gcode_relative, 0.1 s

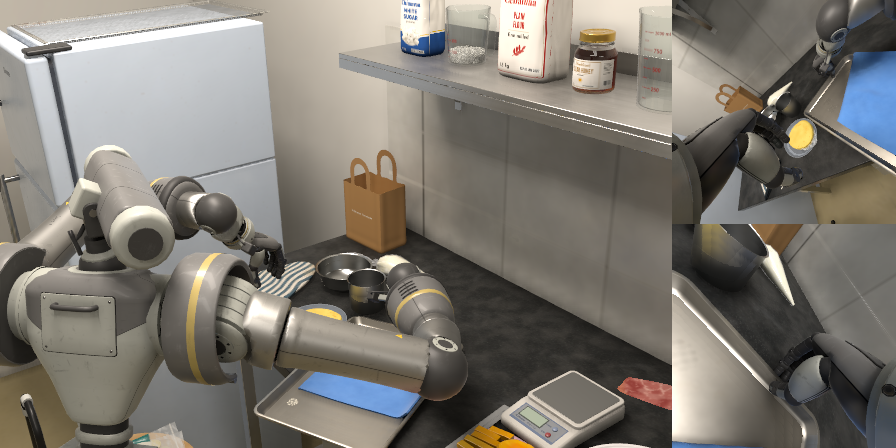R 604 -445 21, 1 -9 -100, 97 -22 3, 7, tips 14 27 104, 19 48 105, 5 46 106, -10 43 100, -24 43 92. L 478 -151 200, 7 6 -100, -85 53 -3, 36, tips 12 -15 104, 17 -64 105, 4 -64 105, -10 -64 102, -23 -66 91. Camera -757 -597 886, 89 22 -41, 21 -98 -5

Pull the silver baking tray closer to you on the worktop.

T1 G91 G1 X-0.1 Y0.0 Z1.7 A0.0 B0.0 C0.0 S15.5
T1 M100 (thumb) -1.0 -3.3 1.1
T1 M100 (index) 0.0 5.7 -0.1
T1 M100 (middle) 0.1 5.2 1.1
T1 M100 (ring) 0.0 1.7 -1.0
T1 M100 (little) 0.0 2.7 0.0
T2 G91 G1 X0.0 Y0.0 Z0.0 A0.0 B0.0 C0.0 S36.4
